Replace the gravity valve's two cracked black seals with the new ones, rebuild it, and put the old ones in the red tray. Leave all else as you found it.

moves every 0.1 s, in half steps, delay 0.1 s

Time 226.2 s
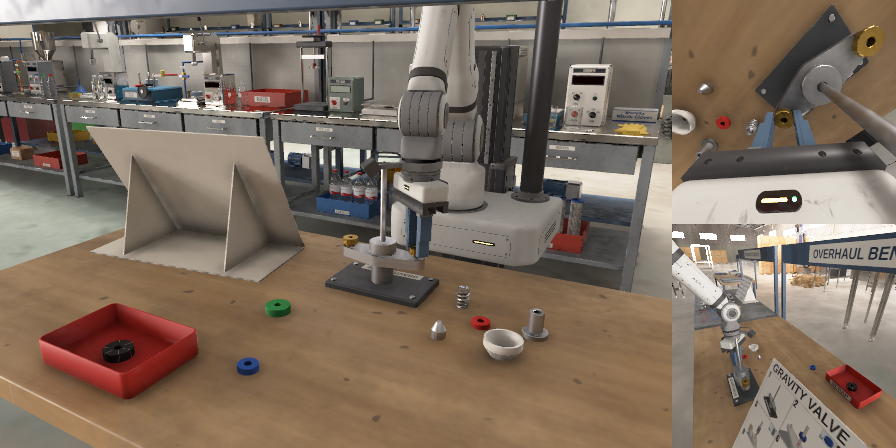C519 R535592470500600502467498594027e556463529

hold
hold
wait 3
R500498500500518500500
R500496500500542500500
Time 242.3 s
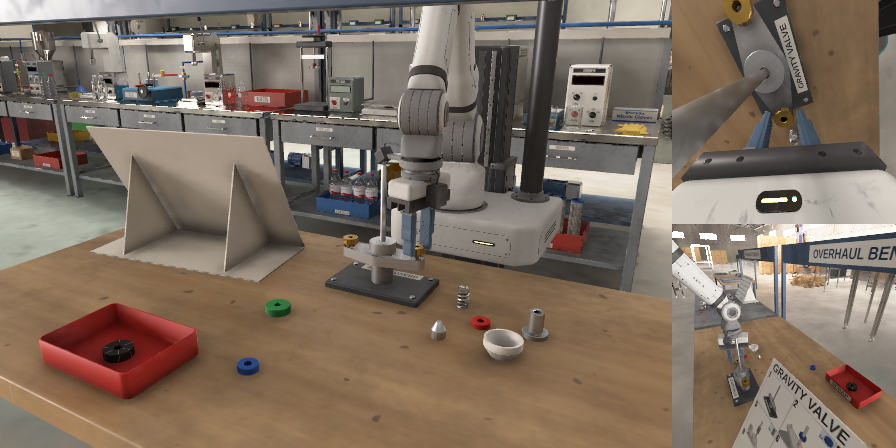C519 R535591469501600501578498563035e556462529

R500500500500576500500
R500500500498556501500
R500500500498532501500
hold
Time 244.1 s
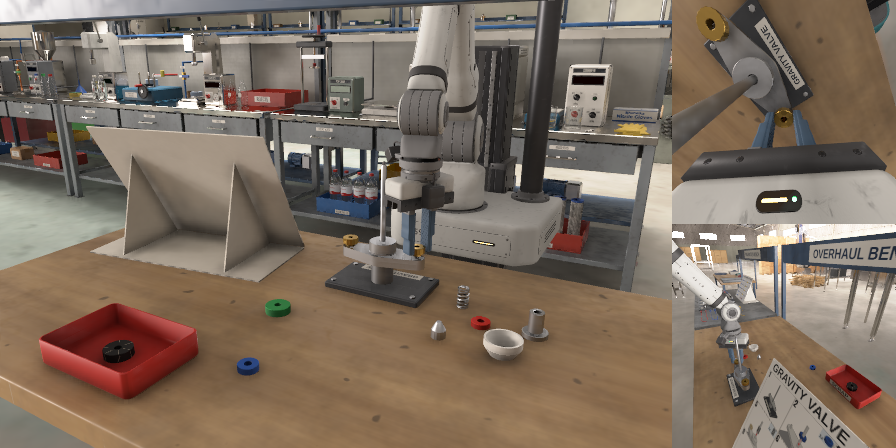C519 R535591469501600500587499550026e556462529

R498498501500404500500
R498498501500404500500
R500498500501404502500
R500498500501406502500
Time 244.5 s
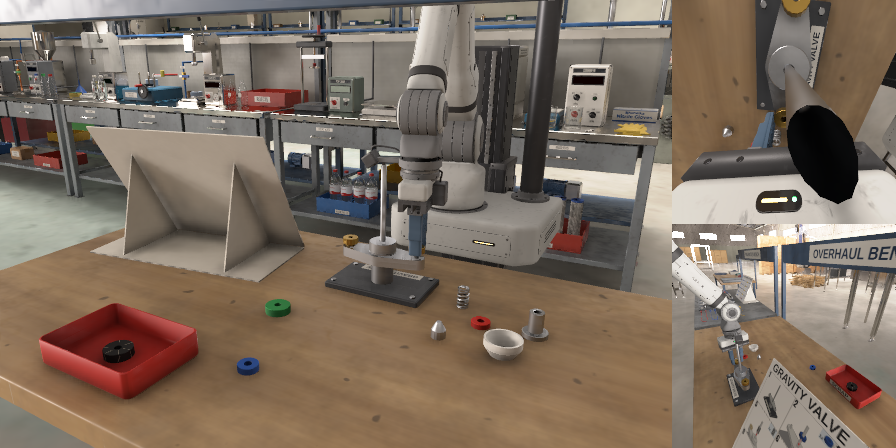C519 R535591469501600501535499594026e556462530

R500498500500422500500
R500498500500444500500
R500498500500470500500
hold
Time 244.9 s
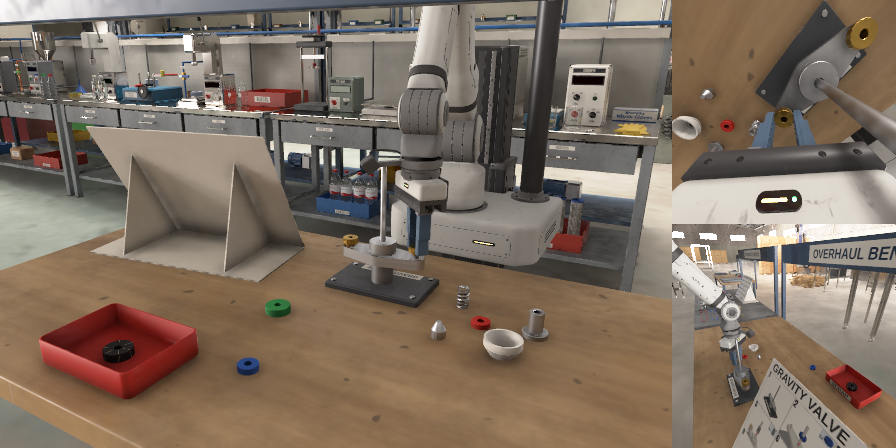C519 R535591470500600501471499596026e556462530

hold
hold
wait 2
R500498500
R500494500
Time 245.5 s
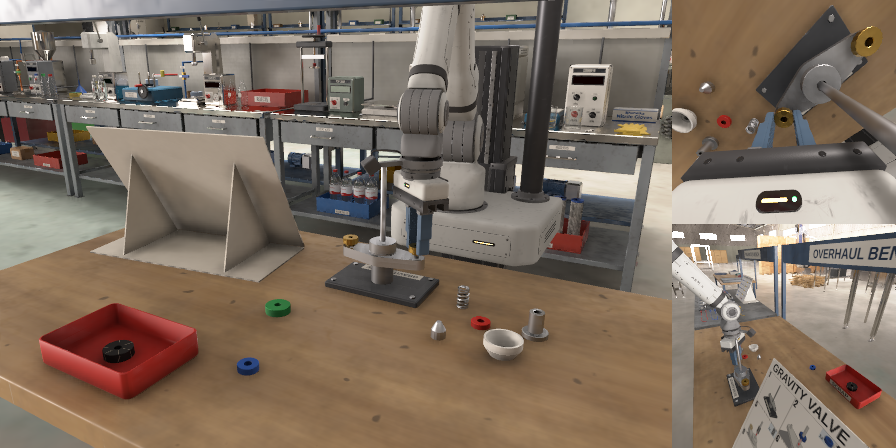C519 R535591470500600502467498594026e556462530

R498490501
R498488501
R500488500
R502488499
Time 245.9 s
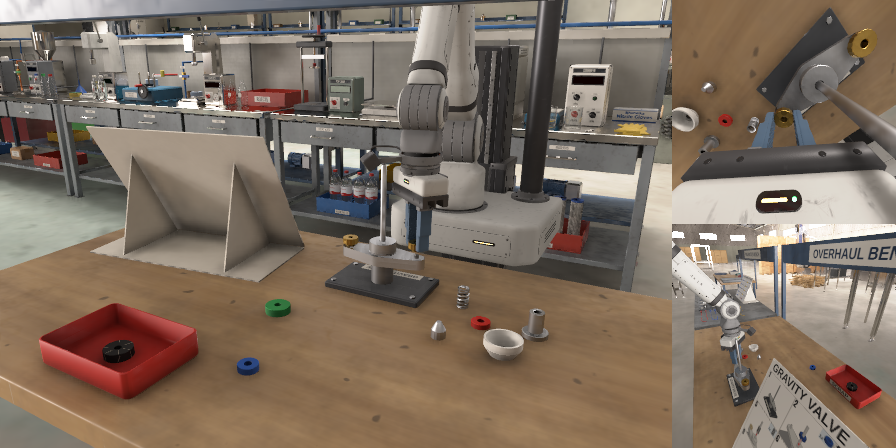C519 R535589470500600501467499594026e556462531

R500488500
R500490500
R500492500
hold
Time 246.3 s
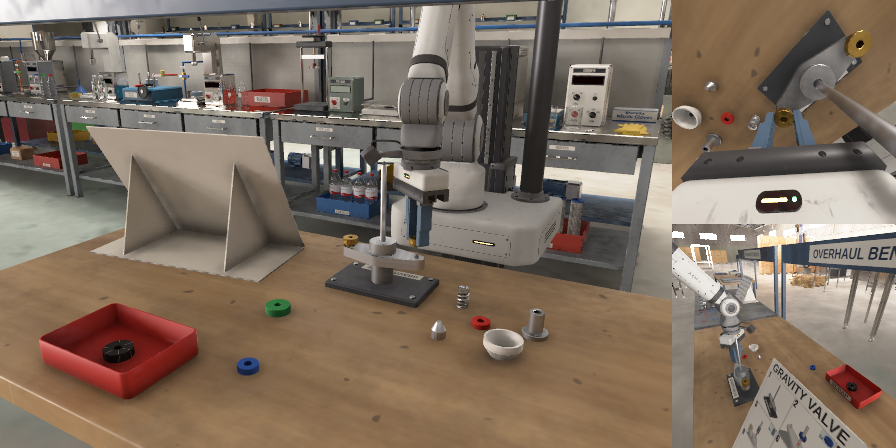C519 R535587470500600501467499594026e557461532

R500496500
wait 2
R500500500
R501500497500502500500
R502498496500508500500
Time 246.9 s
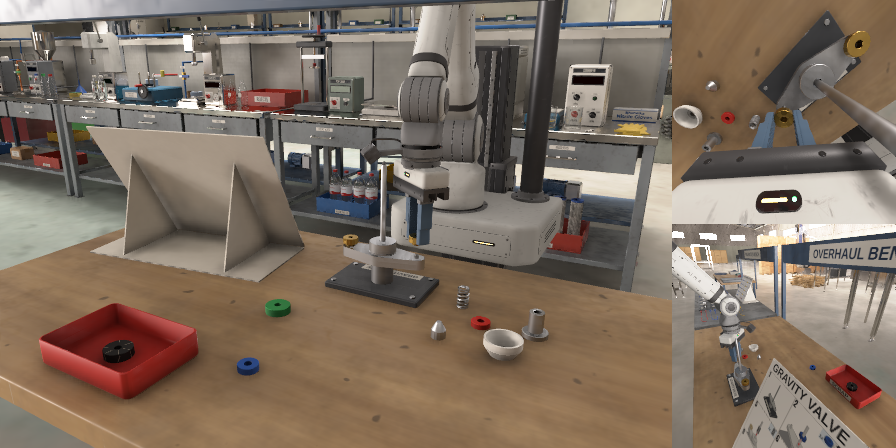C519 R535586470500600501467499594026e557461533

R504496492500516500500
R506494488500522500500
R507494483500528500500
R508496477500532500500
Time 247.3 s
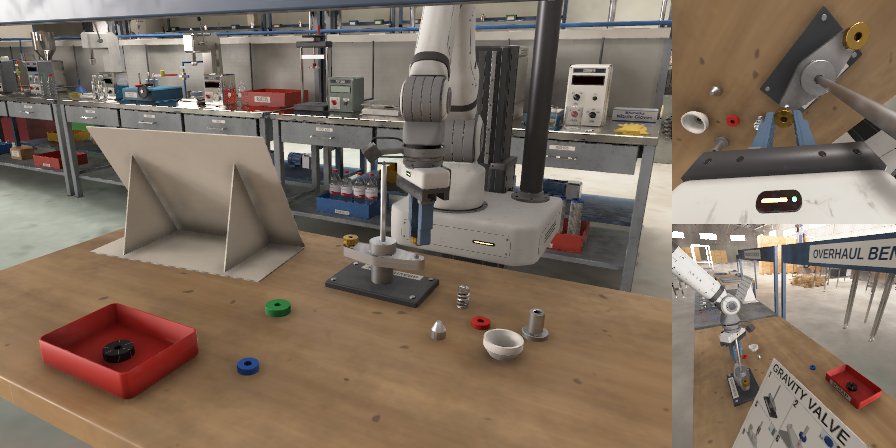C519 R536585468500600501476499597026e557461532

R499498464500532500500
R479502444500526500500
R464510430499516498500
R457520430
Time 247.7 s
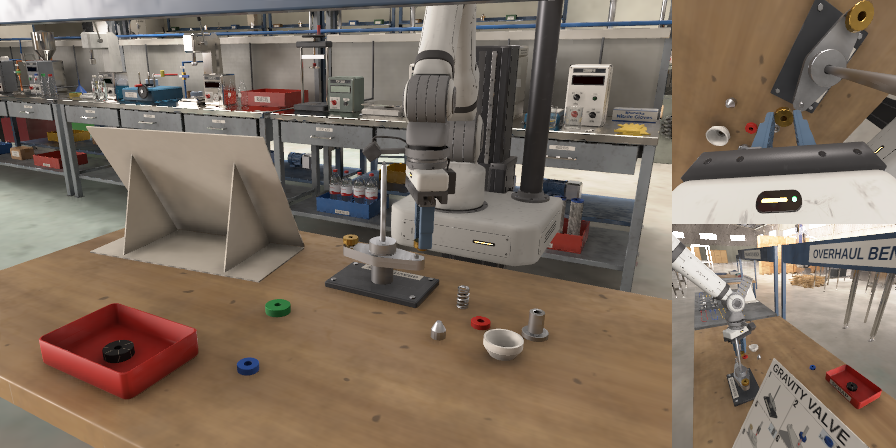C519 R535585460500600502498498600026e556463527

R463530443
R478540464
R489544484
R497544495
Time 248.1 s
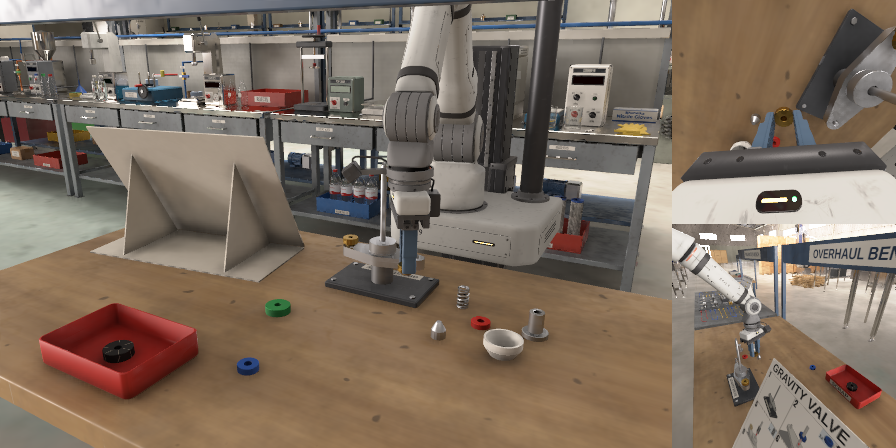C519 R528591448501600502501498600026e551470515

R500542500
R501542502
R500540500
R500538500
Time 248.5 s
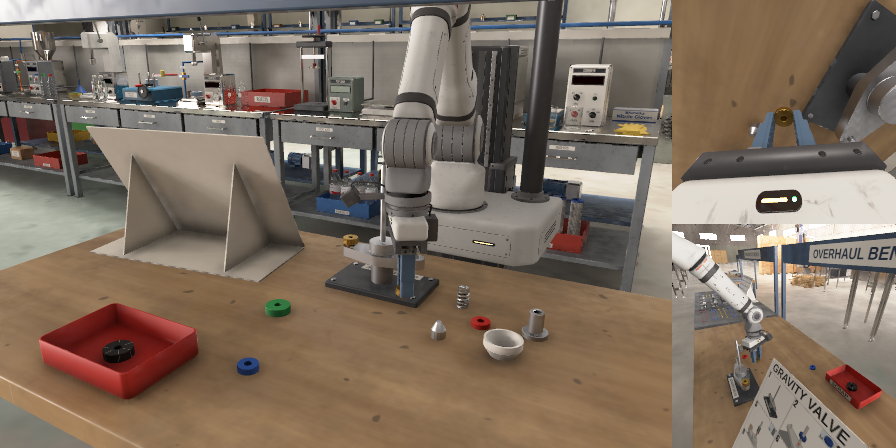C519 R528601448501600501501499600026e549474510

R500532500
R500524500
R500514500
R501506502
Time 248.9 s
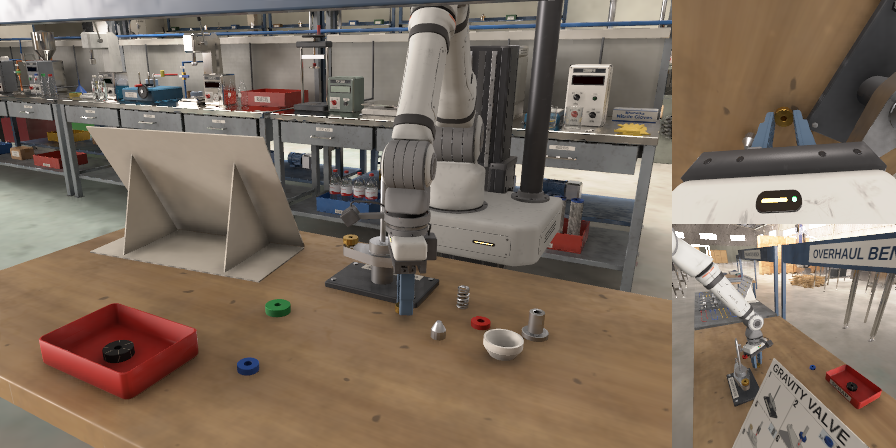C519 R528608447501600501501499600026e547477506

hold
hold
hold
R500500500
R500502500
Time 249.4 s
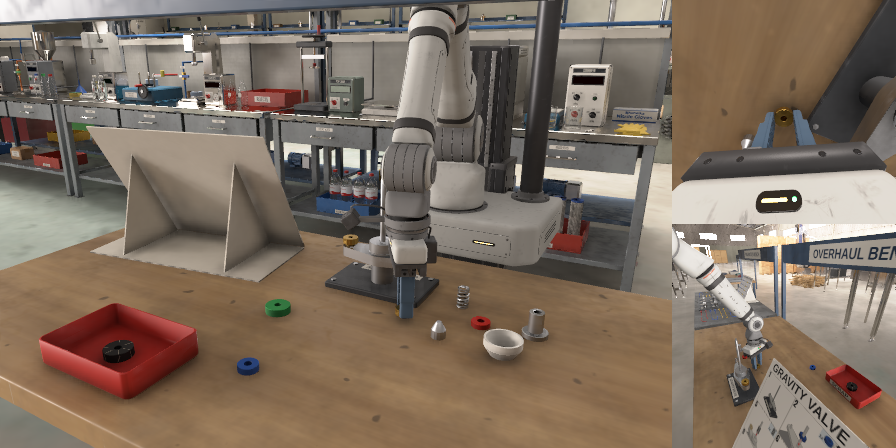C519 R528608448501600501501499600026e547478505

hold
R500502500
R500500500
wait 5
R500500500500500500514
R500500500501500502511
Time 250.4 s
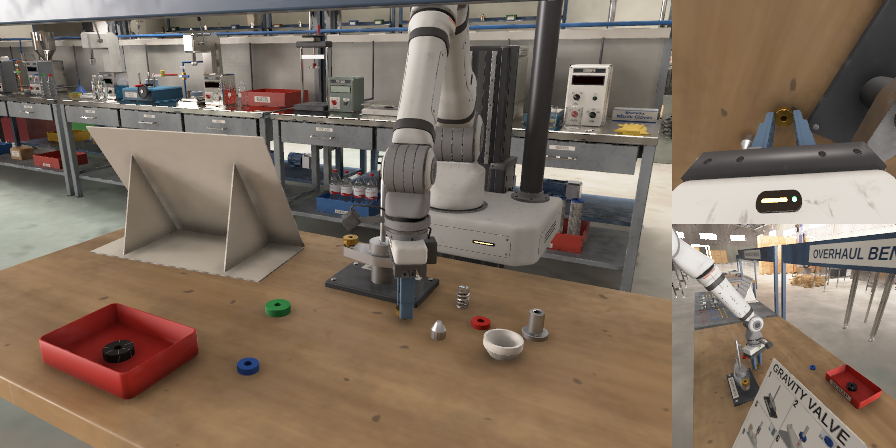C519 R528609448501600501501499600026e547478505

hold
hold
hold
hold
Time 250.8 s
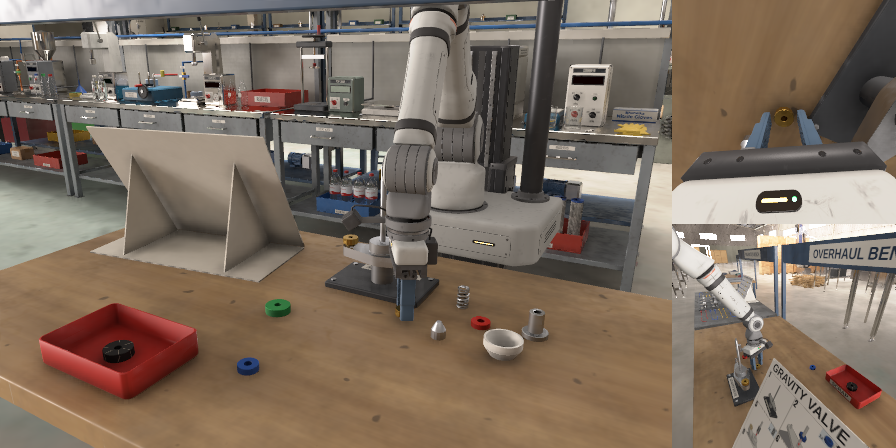C519 R528609448500600502501498600037e547478505

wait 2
R500490500
R500478500
R498464501
R498456501500498500500
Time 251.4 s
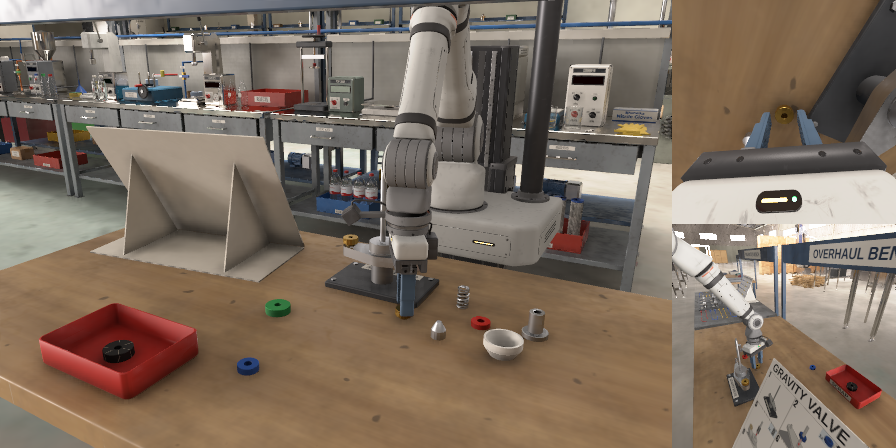C519 R528607448500600502501498600037e548477506

R494442502500490500500
R491432504500480500500
R487428506500470500500
R486432507502466499500
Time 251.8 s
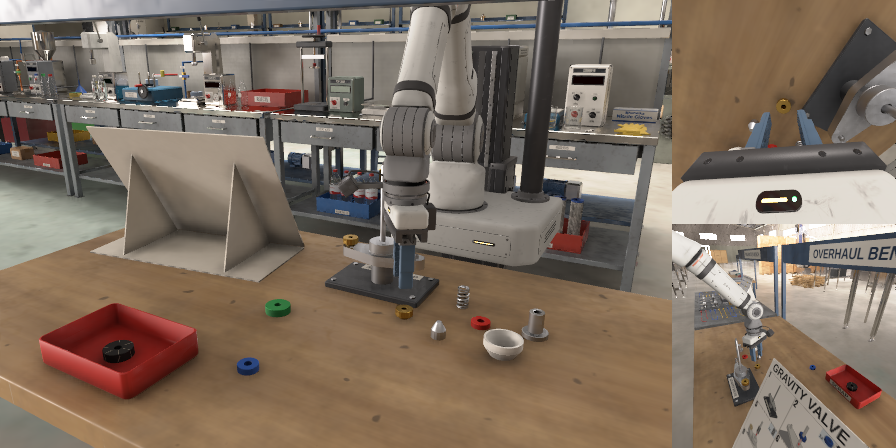C519 R526593448500600501491499600037e549472513

R486436507502464499500
R484436509500466500500
R482440510500466500500
R481448511500464500500
